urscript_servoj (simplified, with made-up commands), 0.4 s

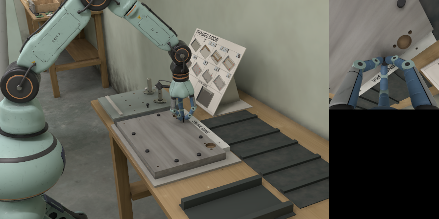R joints 10 32 95 4 43 -28, 507 -92 46, 2 2 -100, 97 25 3, 9, tips 0 -11 146, 11 6 146, -12 7 146. Torso joints 255. Base. Camera -71 -1340 699, 34 84 -41, 92 -40 -5
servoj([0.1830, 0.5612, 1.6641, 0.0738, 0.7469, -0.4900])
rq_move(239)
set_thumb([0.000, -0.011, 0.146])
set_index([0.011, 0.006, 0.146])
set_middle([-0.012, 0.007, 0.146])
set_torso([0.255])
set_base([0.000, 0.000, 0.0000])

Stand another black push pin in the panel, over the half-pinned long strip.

servoj([0.1828, 0.5673, 1.6649, 0.0742, 0.7401, -0.4905])
rq_move(255)
set_thumb([0.000, -0.005, 0.143])
set_index([0.000, 0.000, 0.141])
set_middle([-0.002, 0.003, 0.141])
set_base([0.000, 0.000, -0.0001])
